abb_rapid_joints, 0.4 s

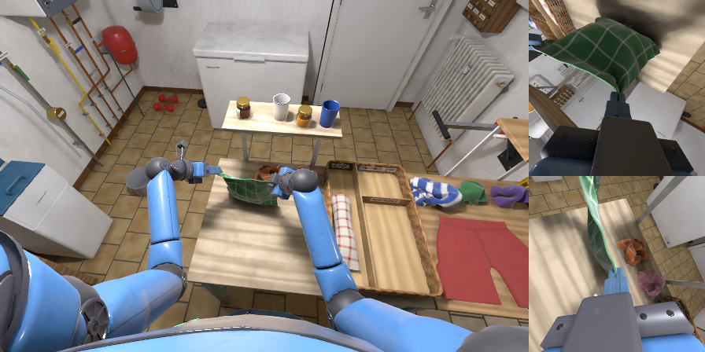R joints -22 10 103 10 -78 -55, 565 21 229, 47 37 -80, 88 -28 39, 2. L joints 20 12 94 44 -82 159, 606 240 228, 54 -54 -65, 24 83 -50, 2. Torso joints 802. Base. Head 6 54. Camera 104 7 918, 58 6 -81, 10 -99 0
T_ROB_R: MoveAbsJ [-22.2,10.4,103.0,9.6,-77.7,-55.4], vmax, fine, tool0;
T_ROB_R: g_MoveTo 1.7;
T_ROB_L: MoveAbsJ [19.7,12.5,93.8,44.3,-82.4,159.3], vmax, fine, tool0;
T_ROB_L: g_MoveTo 1.7;
Set_torso [801.9];
Set_base [0.0,0.0,0.0];
Set_head [5.7,54.2];

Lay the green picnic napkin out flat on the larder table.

T_ROB_R: MoveAbsJ [-23.8,2.4,104.4,8.1,-68.3,-56.8], vmax, fine, tool0;
T_ROB_R: g_MoveTo 0.0;
T_ROB_L: MoveAbsJ [21.0,5.3,95.5,45.2,-79.5,157.4], vmax, fine, tool0;
T_ROB_L: g_MoveTo 0.1;
Set_base [-0.1,0.0,0.0];
